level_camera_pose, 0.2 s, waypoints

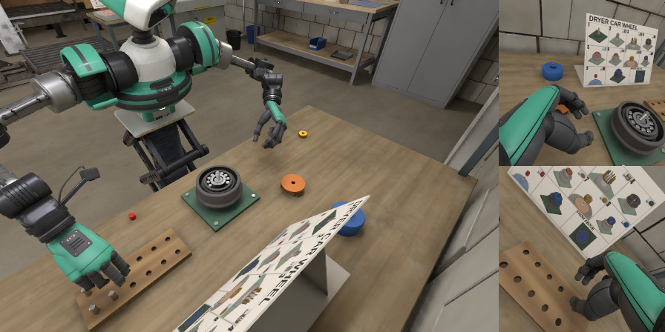R -285 513 233, 0 100 1, 86 0 -52, 27, tips 15 26 124, 24 68 126, 6 68 125, -10 41 66, -22 40 59. L 38 478 637, -54 67 -52, -69 0 72, 28, tips 15 -25 124, 24 -68 125, 6 -68 125, -10 -41 66, -22 -40 60. Base. Camera 1471, 0 68 74, 100 0 0
R429628308500600501586500448027t500500500i500500500m500500500r500500500l500500500 L510620409446567448431500572028t500500500i500500500m500500500r500500500l500500500 B500500500

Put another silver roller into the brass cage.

R425636303500600500586500448028m500501500 Lm500501500r500500499
